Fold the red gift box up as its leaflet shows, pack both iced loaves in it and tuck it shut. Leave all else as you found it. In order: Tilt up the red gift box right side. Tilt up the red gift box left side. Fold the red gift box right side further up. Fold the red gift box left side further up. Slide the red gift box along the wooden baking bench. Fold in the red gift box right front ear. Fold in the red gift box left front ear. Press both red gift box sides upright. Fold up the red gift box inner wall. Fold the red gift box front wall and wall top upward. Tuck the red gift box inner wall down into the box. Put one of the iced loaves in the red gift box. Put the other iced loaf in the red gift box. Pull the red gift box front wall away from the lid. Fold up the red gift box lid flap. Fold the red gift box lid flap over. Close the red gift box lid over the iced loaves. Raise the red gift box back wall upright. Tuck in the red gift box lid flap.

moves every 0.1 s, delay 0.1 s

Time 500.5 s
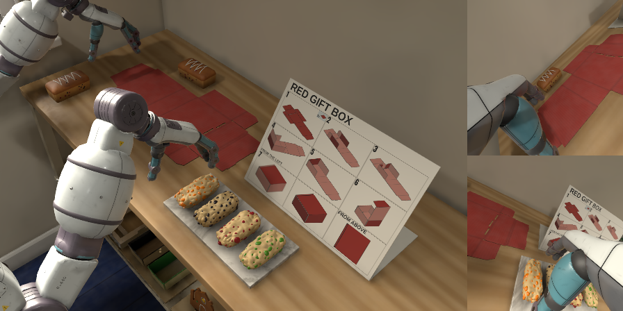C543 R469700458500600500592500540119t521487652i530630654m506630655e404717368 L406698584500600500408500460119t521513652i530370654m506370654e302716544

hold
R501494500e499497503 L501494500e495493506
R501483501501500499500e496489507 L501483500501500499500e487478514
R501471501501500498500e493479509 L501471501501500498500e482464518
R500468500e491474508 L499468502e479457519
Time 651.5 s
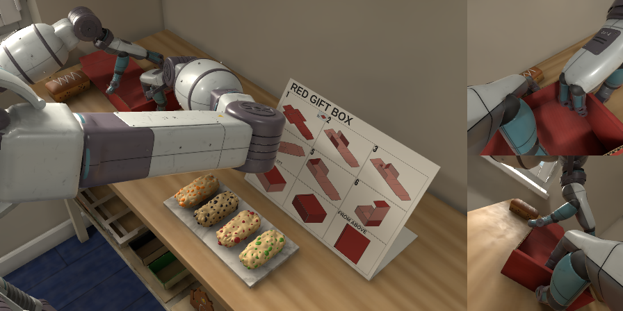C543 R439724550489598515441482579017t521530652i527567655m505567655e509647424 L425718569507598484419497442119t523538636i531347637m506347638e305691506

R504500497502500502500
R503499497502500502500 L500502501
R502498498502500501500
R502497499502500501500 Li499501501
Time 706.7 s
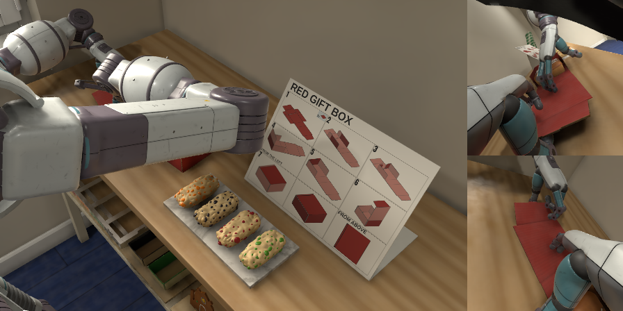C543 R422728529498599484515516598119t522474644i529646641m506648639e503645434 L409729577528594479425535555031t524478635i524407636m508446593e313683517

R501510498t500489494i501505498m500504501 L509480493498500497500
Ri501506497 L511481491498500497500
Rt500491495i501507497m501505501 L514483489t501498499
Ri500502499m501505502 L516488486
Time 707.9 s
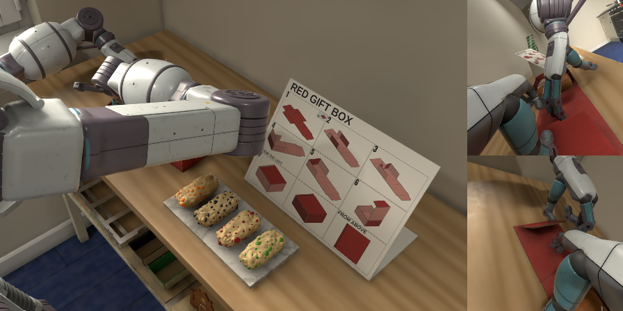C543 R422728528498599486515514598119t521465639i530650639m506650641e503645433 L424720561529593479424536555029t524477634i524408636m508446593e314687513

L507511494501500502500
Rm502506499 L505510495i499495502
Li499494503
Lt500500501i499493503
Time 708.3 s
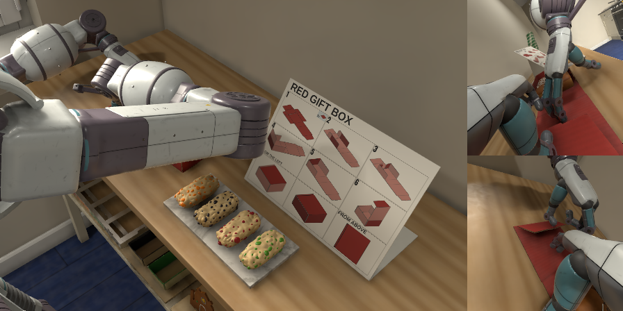C543 R422728528498599488516512598119t521465639i530650639m506652641e503646432 L426721560528594479423535554028t523477634i525411634m508446593e315688513

Rm501505498
L499501500i499492503
L493490506502500501500i499491503
Rm501504499 L485478513t501501500i499492503
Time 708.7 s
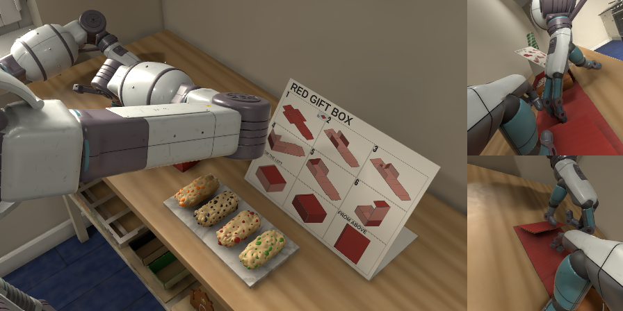C543 R422728528497599488516512598119t521465639i530650639m506652640e504646432 L425721560528594479423535554028t523476635i525409636m508446593e315688513

L476471522
R501502501 L470473529i500502499
R501490501 L467480533501500502500i500504498
R503476501 L473487528502500503500i501505498
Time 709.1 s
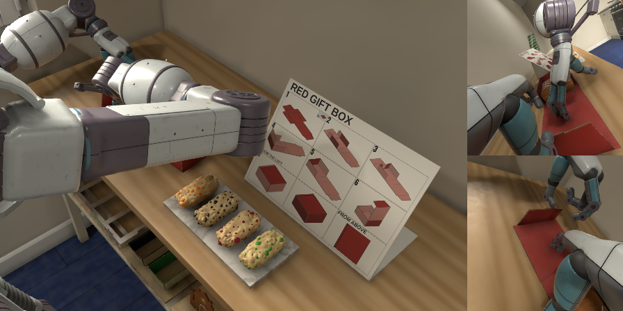C543 R422728528498599485515515598119t521465639i530650639m506653639e503645433 L417711568528594481423534554033t524477635i524402638m508446593e309683516

R506461498m500498501e509474502 L486493516
R511456489m499496501e515471494 L496499503
R517456483499498501500m499496501e521472484
R526462479501494501500e527475472 L500501498500500501500
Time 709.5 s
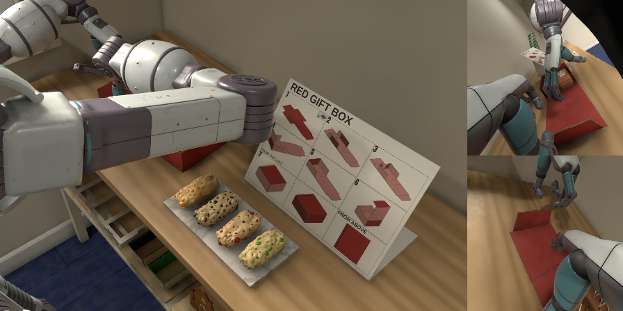C543 R425714527497598481515519597119t521465639i530650639m506654640e507637433 L409707576526595483422531555030t524477635i524407636m508446593e307678520

R534473477504489502500e532480458
R540485476505485503500m500499500e534486447
R543492476506484503500e531489443
R543495476507483503500e527490442
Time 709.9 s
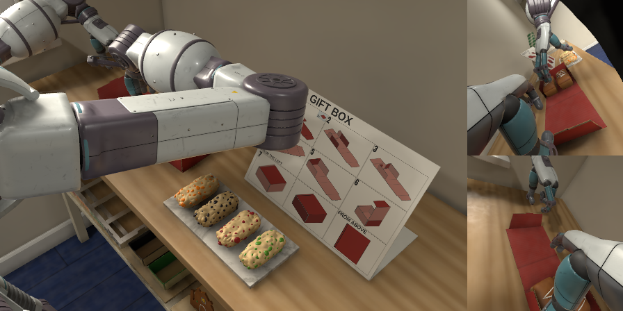C543 R438702518498599486500514599119t522465639i530650639m506652640e519628417 L409707575526595483422531555030t524477635i525407636m508446593e307678520

R543496475507483503500e524490441
R543496475507483503500e520488442
R544496476507484503500e516486445
R544496477508484503500e513485448
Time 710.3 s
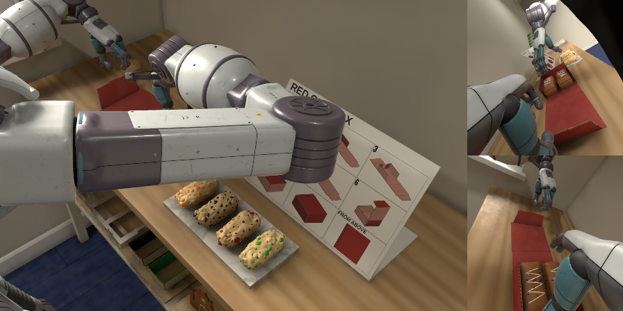C543 R456699509497600496476503597119t522465639i530650639m506651640e530623394 L409707575525595483422531555030t524477635i525407636m508446593e307678520

R543497477507483503500e509488452
R542497477507483503500e506493455
R542496479508484503500
R540503479508485504500e499519459
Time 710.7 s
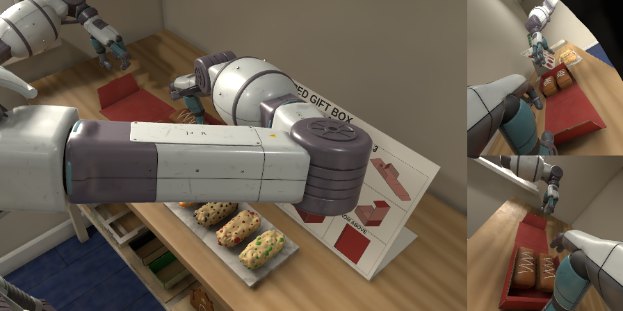C543 R473696500494600506453492588119t522465639i530650639m506651640e534618373 L409707575526595483422531555030t524477635i525407636m508446593e307678520

R536510480509487505500e495532460
R530518482511490507500 L500501500
R520527488513495509500
R510533492512498510500
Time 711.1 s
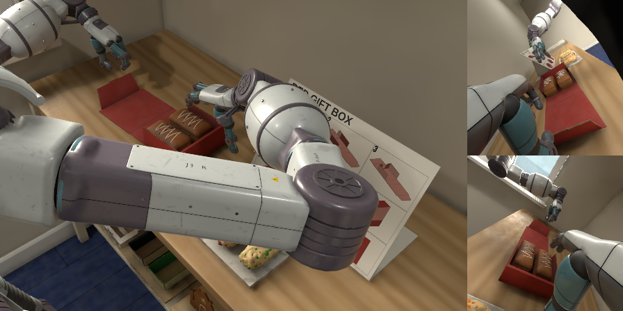C543 R488699492485597518439476575119t522465639i530650639m506651640e532628357 L409707575525595483422531555030t524477635i525407636m508446593e307678520

R504525496507500507500
R501510499
hold
R499503499
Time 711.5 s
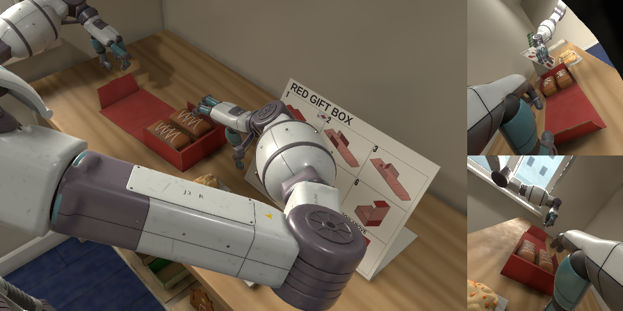C543 R490707491476592529441462571119t522465639i530650639m506651640e529639351 L409707575525595483422531555030t524477635i525407636m508446593e307678520

hold
hold
R501501499
hold
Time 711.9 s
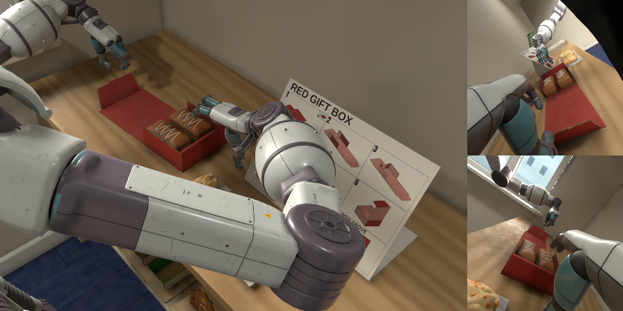C543 R490708491476593529441462571119t522465639i530650639m506651640e529639351 L409707575525595483422531555030t524477635i525407636m508446593e307678520

R500501499 L500500500
hold
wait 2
Lt500500501i499498502
Lt500506509i499491511m500499513
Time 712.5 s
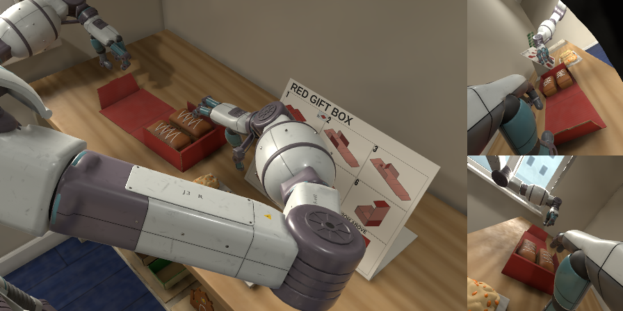C543 R490708490476593529441462571119t522465639i530650639m506651640e529639351 L409707575525595483422531555030t524477635i524407636m508446593e307678520

Lt501518517i502478518m498485539
Lt498529516i503470514m497449556
Lt500528508i505476505m498434546
Lt498519501i505491500m500447521
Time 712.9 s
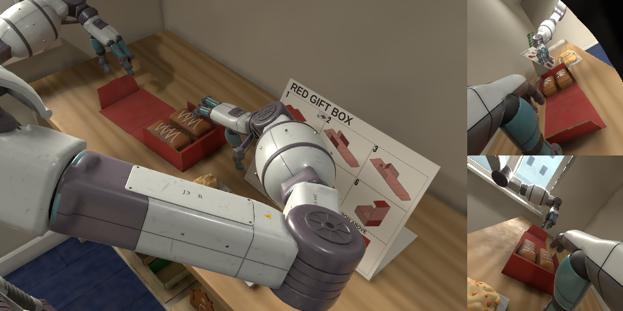C543 R490708490476593529441462571119t522465639i530650639m506651640e529639351 L409707575525595483422531555083t524501653i526377655m506417645e307678520

Lt498508499i503497499m501473502
Lt498503499m500485499
hold
hold
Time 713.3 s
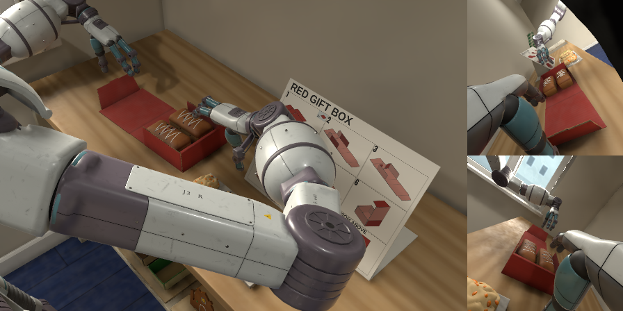C543 R490708490476593529441462571119t522465639i530650639m506651640e529639351 L409707575525595483422531555118t522513652i529376655m506373654e307678520

Lm500499500
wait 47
R500501500t500501501i500498502m500497502 L499508502499498499500t500492502i500499500m500502500
R499503500t500505503i500494505m500494505 L498515504498496498500t500489502i500503500m500506500
R499504500501500500500t500509505i500491507m500491507 L498519504498496498500t500487501i500506500m500509500
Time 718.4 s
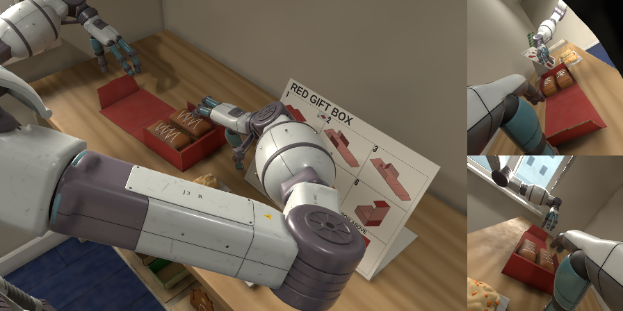C543 R490708490476593529441462571119t522465639i530650640m506650641e529639351 L409708575526595483422531554119t522512652i529375655m506370654e307679519

R499504500t500511507i500489508m500490508 L501517503499497499500t499488500i500509499m500511500
R500505500501500501500t500508505i500489507m500489507 L502516500500498499500t499490499i500509499m500511500
R499506500501501501500i500489507m500489507 L503515497t499497500i501509500m500511500
R498507500501501501500t500503502i500489506m500489505 L504513496t500497500i501504500m500505500
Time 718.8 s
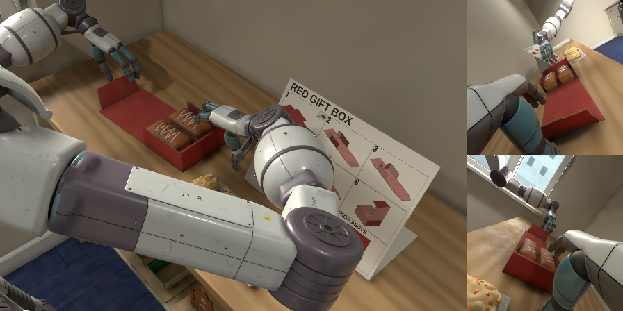C543 R490710490475592530441461571119t522476646i530638649m506639650e528641350 L409716577529594482420534550092t521496653i529385655m506383654e307681517

R498508500502500501500t500505503i500489504m500489503e498503500 L505512496t500498500i500504500m500505500
R498514501502500501500t500507504i500488502m500489501e497508501 L505511496t500494500i500501500m500499500
R498518502502500501500t500509504i500490501m500489500e496513502 L505509496t501486500i500507500m500503500
R496521502501500502500t500510504i500491500m500489500 L505508495t500499500i500501500m500501500
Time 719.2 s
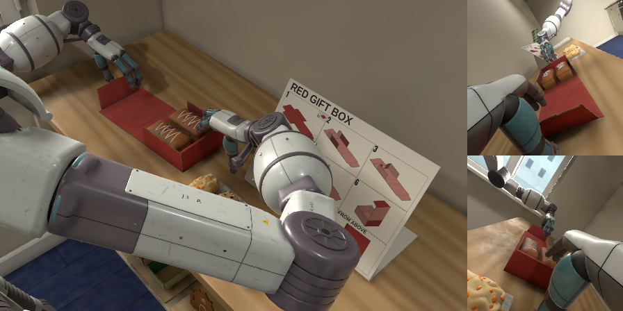C543 R489713491474591532442459570119t521481650i530624655m506625655e527643350 L411720575529594482420534550082t521493653i530391655m506389654e309683515

R498517503502500502500t500511503i500491500m500489500 L506505495t500504500m500503500
R499515501t500510501i500501500m499500500 L506503495m500501500
R499516501t500510500m499501500 L505505494
R499516501t500508499 L506504496
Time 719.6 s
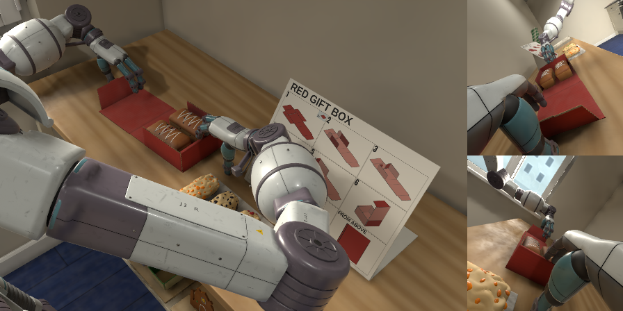C543 R488718492471589536443454568104t521494654i530618654m506619654e525649351 L413723573529594482420534550079t521491653i530392655m506391654e309685514

R500510502t500507499m500498501 L506502497
Rt499508500
Rt499511500
Rt499512500
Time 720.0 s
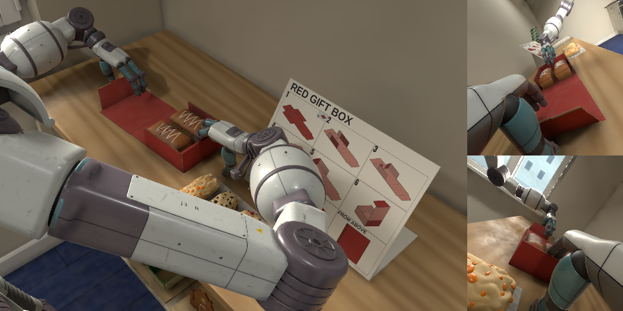C543 R487722492472590533443456569098t522504653i530622654m505622654e525650352 L415724571529594482420534550081t521493653i530392655m506391654e310686513

Rt500511500 Lt501499500
Rt500510500
Rt500509500
Rt500507500
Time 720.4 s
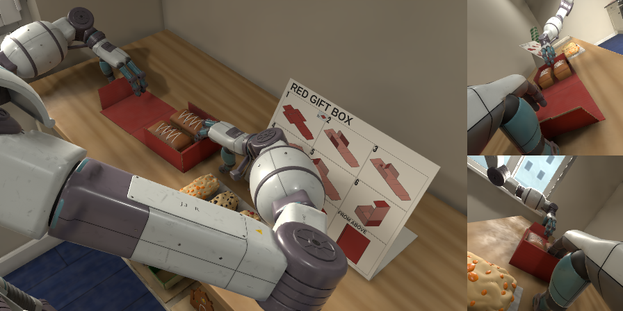C543 R487723492472590534443456569084t521517653i530622654m505622654e524651352 L415724571529594482420534550081t521493653i530392655m506391654e310686513

Rt500507500
Rt500506500
Rt500501500
Rt500500499i500493501m500497500
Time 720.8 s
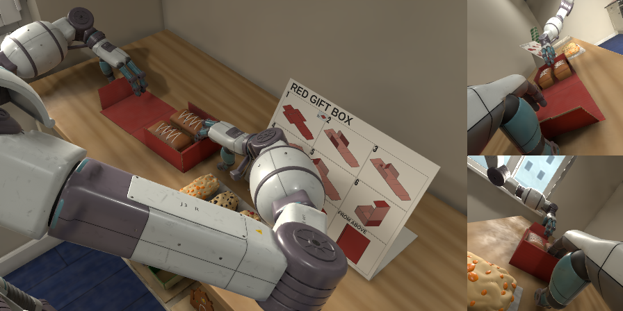C543 R487723492472590534443456569076t522526653i530622654m505622654e524651352 L415724571529594482420534550081t521493653i530392655m506391654e310686513

Rt501511497i499485502m500493500
Rt502523494i499477502m500489500 Lt501499500
Rt502523494i499479502m500490500
Rt502520494i500480499m500488499
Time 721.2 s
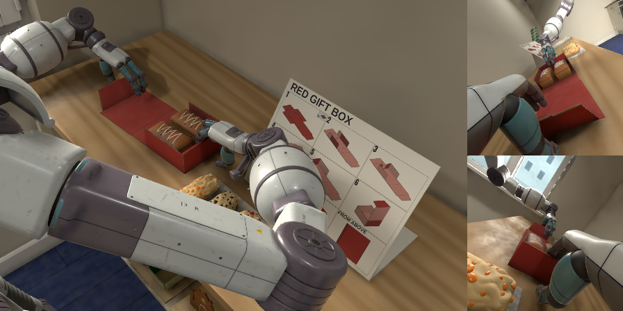C543 R487722492472590534443456569057t522537651i530612656m505615654e524650352 L415724571529594482420534550080t521492653i530392655m506391654e310686513

Rt501513497i500483498m500489499
Rt501513497i500482496m501486498
Rt500511498i500485497m501487499
Rt500509498i500488497m500490499
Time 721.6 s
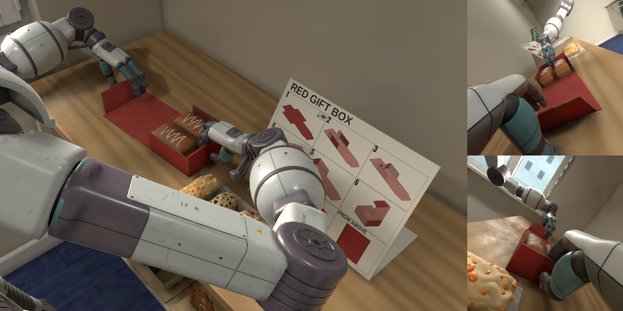C543 R487723492472590534443456569017t524558645i529590654m506600653e524650352 L415724571529594482420534550080t522492653i530392655m506391654e310686513

Rt497476509i501507502m500502502 Lt500501500
R499500501t497474508i500504501m500502502
R498501502t498482506i500502501
R496500504t500500501i500495499m500497500
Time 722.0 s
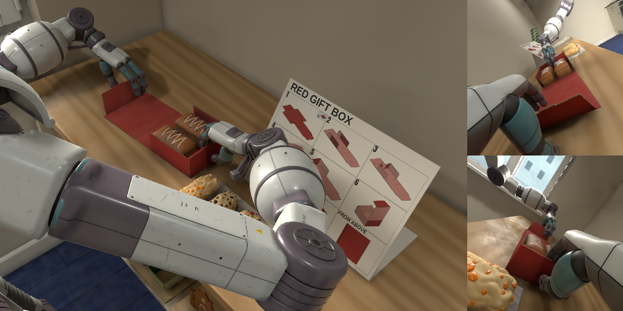C543 R487723492472590534443456569027t522545652i530590655m506595654e524650352 L415724571529594482420534550080t522492653i530392655m506391654e310686513

R494500506t501510498i500493499m500496499
R492500507t500500501i500498500m500497500
R491501508t499500501i500497501m500496500
R492500508t499494501m500496500
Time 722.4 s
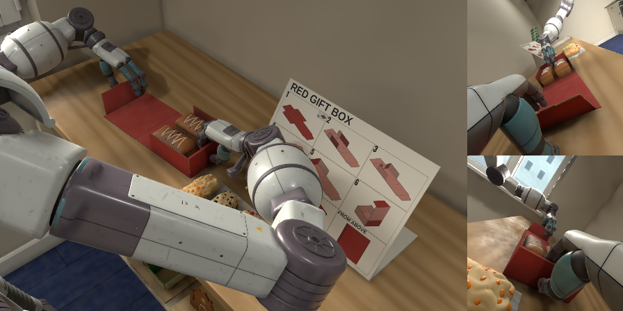C543 R485723494472590534443456569022t522546652i530585654m506592654e524651354 L415724571529594482420534550080t522492653i530392655m506391654e310686513

R492501508i500496500m500495500e501498508
R492501507i500494500m500496500
R493500506i500494500m500496500
R495501505t501500500i500495500m500496500
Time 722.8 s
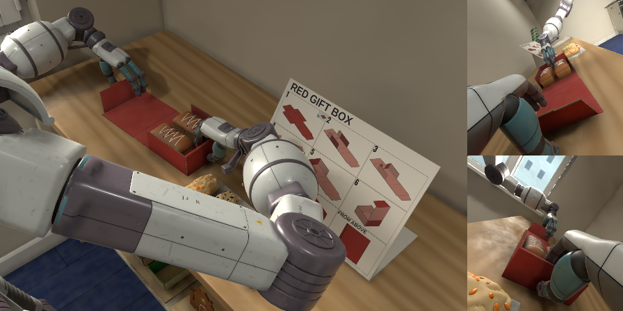C543 R482723497472590534443456569025t521539653i530581655m506586654e525651357 L415724571529594482420534550080t522493653i530392655m506391654e310686513

R497500503t501499500i500494500m500496500
Ri500494500m499496500
R499500501i500494500m499496500
Ri500494500m500496501
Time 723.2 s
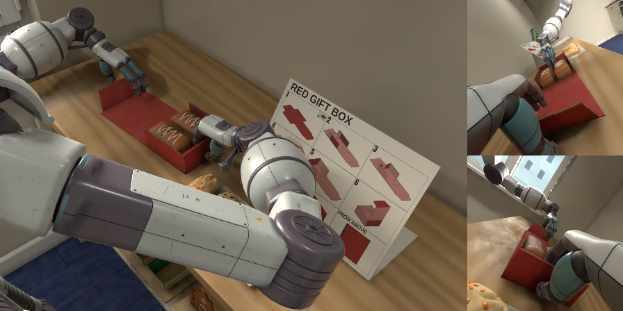C543 R480723499472590534443456569020t521537653i530574655m506582654e525651359 L415724571529594482420534550080t522492653i530392655m506391654e310686513

Ri500494500m500496500
Ri500494500m500495500
Rm500494500 Lt499500500
Ri500498499m500495500
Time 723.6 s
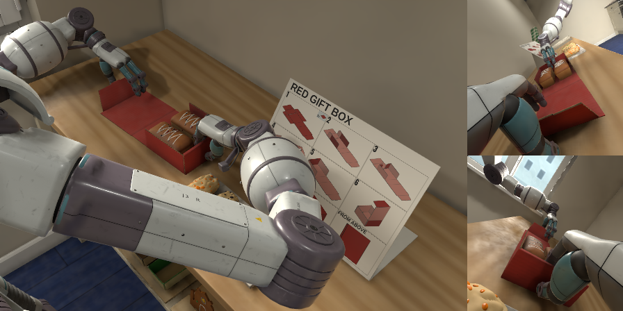C543 R480723499472590534443456569015t521537653i530568656m506576654e525651359 L415724571529594482420534550080t522492653i530392655m506391654e310686513

R499501501m500495500
R496501503m500494500 L501501499
R494501506m500495500 L501501498t500501500
R493501507m500495500 L501501498
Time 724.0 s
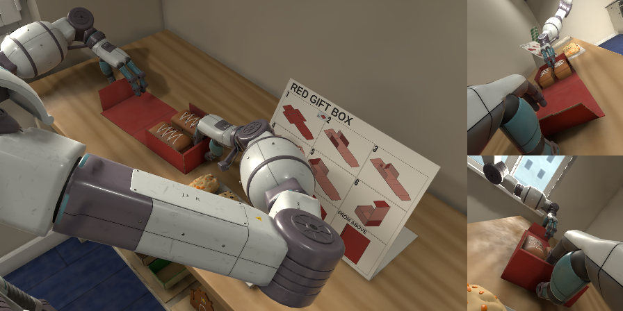C543 R480723499472590534443456569011t521536653i530566655m506570655e525651359 L415724571529594482420534550080t521492653i530392655m506391654e310686513

R493500507t501506499i500497499m500500499 L501501499
R494500506t501510498i500494498m500499498 L501501499
R496501505t501513497i500493498m501498498 L501501498
R498500503 L501501498
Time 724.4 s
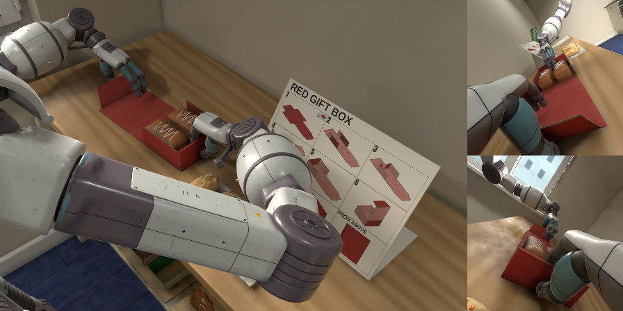C543 R477723502472590533443456569010t521537653i530566654m505568655e524652362 L415724570529594482420534550081t520493653i530392655m506391654e309686513

R498500502 Lt501500501
Ri499494497
Lt502499501
L500502500t502499500
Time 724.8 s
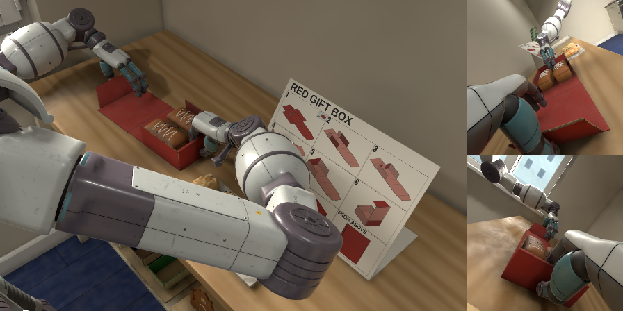C543 R476723502472590533442457569008t521537653i530565654m506568654e525651363 L416724570529594483420534550081t520493654i530392655m506391654e309686513

hold
L502502499
L504502498
L504502497t502499500
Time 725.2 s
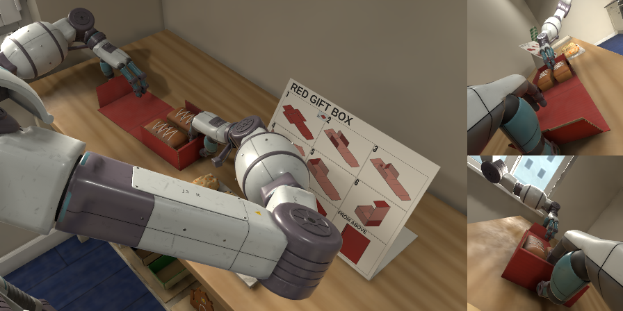C543 R476723502472590533442457569008t521538653i529565654m506568654e524652363 L416724570529594483420533550082t521494653i530392655m506391654e309686513

L504502498499501499500
L503499498t502497500
L503495499t502496500
L503489498t501495500
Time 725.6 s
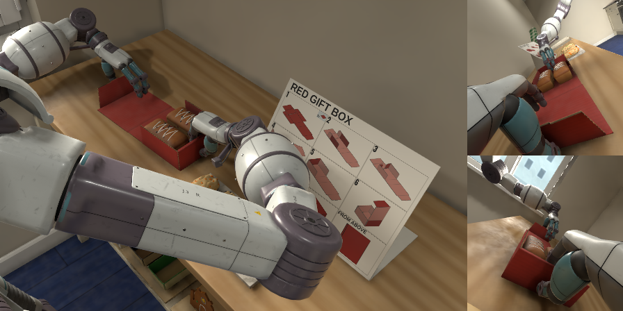C543 R476723502472590533442457569008t521538653i529565654m506568654e524652363 L417724569529594482421534550083t522496653i530392655m506391654e310686513

L503482498499500498500t501494500
L504477496
L505473494498500498500t500494500
L509469491498500497500t500494500
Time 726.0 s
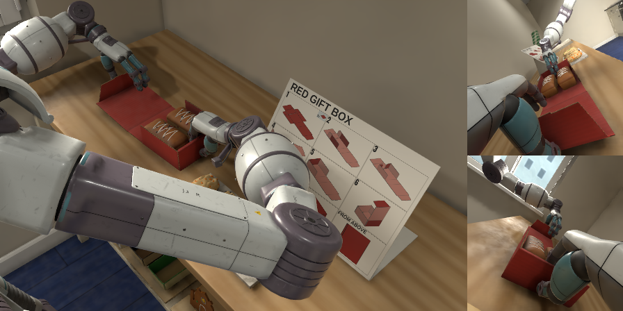C543 R476723502472590533442457569008t521538653i529565654m506568654e524652363 L418716568530594481421535550083t522495653i530392655m506391654e310685514

L513466488498500497500t500493500e499496504
L517464484498500498500e502497504
L520465480498500497500t501490501e505499502
L524469477
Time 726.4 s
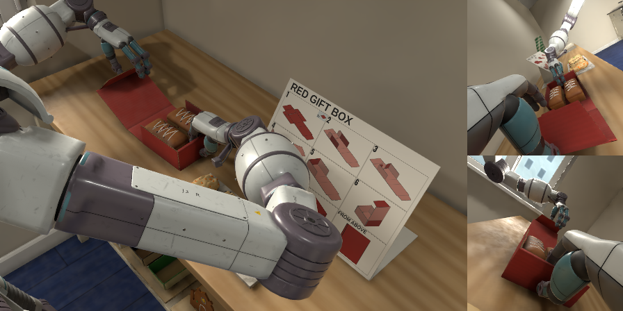C543 R476723502473590533442457569008t521538653i529565654m506568654e525652363 L423701563532593480422538549084t520497652i530392655m506391654e309684516

L527473474498500498500t503488501
L529479472
L530483472499500500500
L530490471500500501500
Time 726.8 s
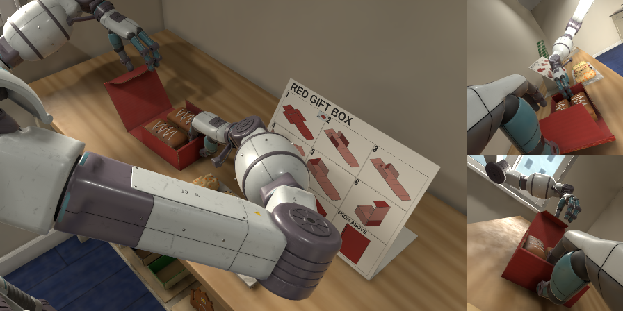C543 R476723502472590533442457569008t521538653i529565654m506568654e524652363 L433689553533592480422539549078t521490653i530392655m506391654e313683516

L531496471
L529502473500501500500t502499501
L528506475500501500500t501503501
Rt503512497i500495498 L521508481t501507501
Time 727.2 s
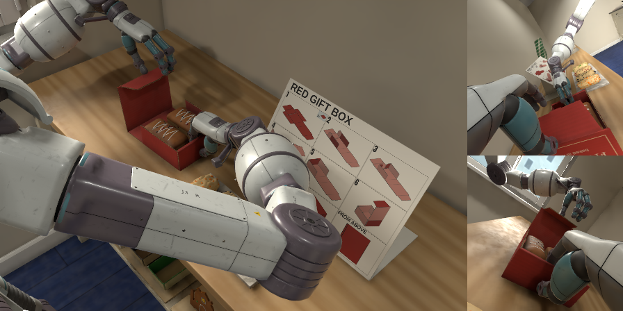C543 R476723502472590533442457569008t521538653i529565654m506568654e524652363 L445686542530594482421535550069t523482653i530392655m506391654e320684517

L510507491499500499500t500510500
Lt499514500
L500506501t499516500
Lt498517500
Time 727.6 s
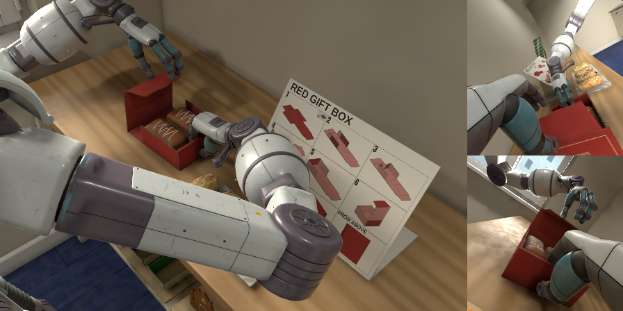C543 R476723502472590533442457569008t521538653i530565654m506568654e524652363 L449686539529594482421534550070t523482653i530392655m506391654e323685517

Lt498518500
Lt498519499
Lt498518499
Lt499518498
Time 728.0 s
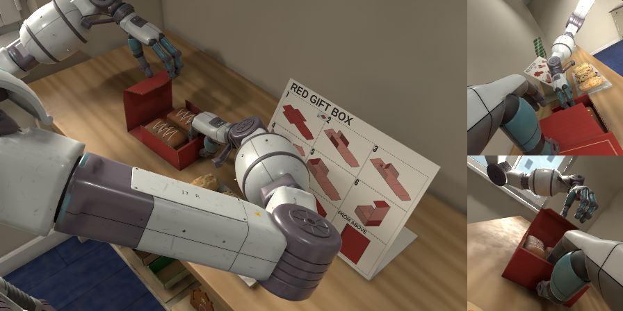C543 R476723502472590534442457569008t521538653i530565654m506568654e524652363 L449686538529594482421534550077t521489654i530392655m506391654e323685517

hold
Lt500515498
hold
hold
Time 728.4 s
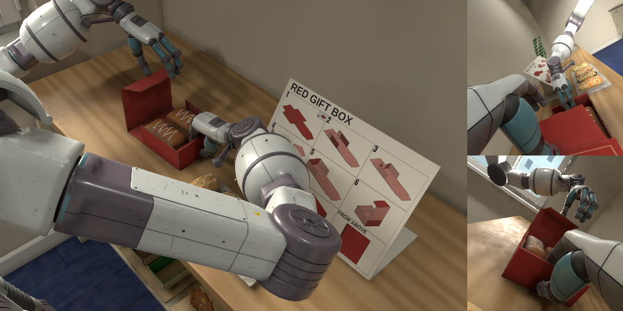C543 R476723502472590534442457569008t521538653i530565654m506568654e524652363 L448685539528594483420533550083t520495652i530392655m506391654e323684517

Lt502510500
Lt502508500
Lt503506500
Rt503511498i500495499 Lt503504500
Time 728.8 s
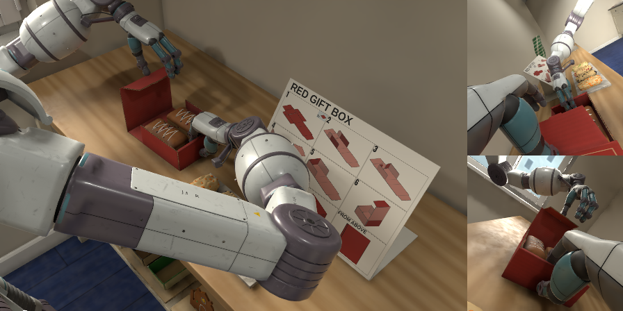C543 R476723502472590534442457569008t521538653i530565654m506568654e524652363 L448685539528595483420532551086t519498653i530392655m506391654e323684517

R500498501t501505499i500497499m500499499 L501510500t504503500
R501495500t500500499i500500499m500501500 L500507501t504503500
R503487498503501502500t500499500i500500499 L500505501t504504500
R504476495506502505500i500501500 L500503501497500496500
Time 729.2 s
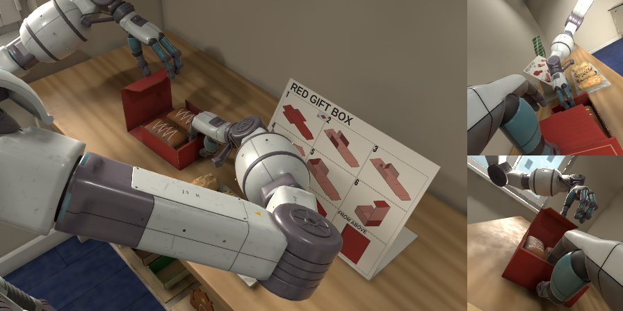C543 R476722502472590534443456569010t521537653i530567654m506569655e524652362 L448685539528594483420533551082t521494653i530392655m506391654e323684517

R504471493509501508500t500499500m500501500e494509476 L500502499496500495500t503504500
R501472494511500509500t500498500i500501500m500501499e491515477 L501502497
R499479496511499509500t500495500i500505499m500505499e488521482 L503503496497500496500t502501500
R493488498510497509500t501493500i500513500m500512500e486525490 L504503496497500496500
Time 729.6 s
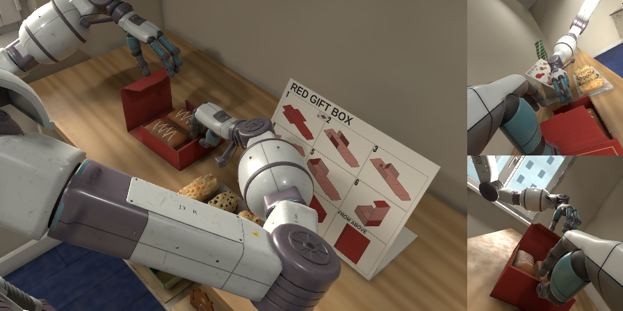C543 R477710500464582545449442563014t521536653i530568654m506571654e523654354 L448684539532593480422537550084t522496653i530392655m506391654e323685516

R490492500509496509500t501491500i500516500m500514500e483529495 L505504495497500496500t502500500
R489493501509496508500t501490500i500516501m500513500e479533496 L506504495497500496500t501500501
R490494500508496507500t500489500i500513500m500511500e479532498 L506504494497500497500t501500501
R490496501507496507500t500489500i500512500m500511500e481528501 L507505493497500497500t500500501
